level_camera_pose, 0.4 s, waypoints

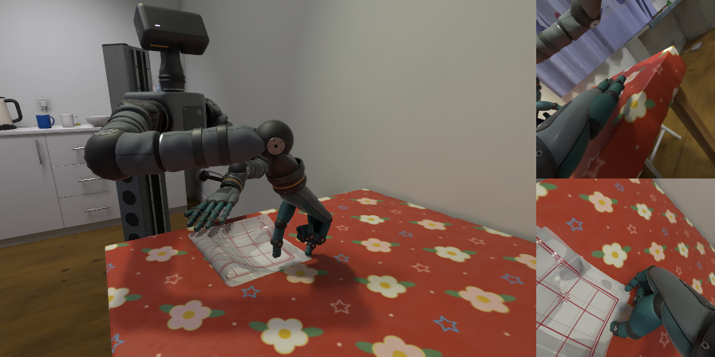R 47 274 490, -21 97 -13, 84 25 49, 40, tips 15 9 125, 15 84 126, 6 44 74, -10 40 66, -22 40 59. L -146 325 652, -11 89 -44, 21 45 87, 28, tips 55 -104 74, 26 -143 97, 4 -151 105, -18 -145 98, -40 -124 84. Camera 978, 0 26 96, 100 1 0
R512569372479597487584525549040t500500500i500500500m500500500r500500500l500500500 L464581413489589456521545587028t500500500i500500500m500500500r500500500l500500500

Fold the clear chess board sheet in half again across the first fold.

R512569373479597487584525548040i500501500r500501500 L464577413489589456520546587027i501501501m500498496r499500500l500501500
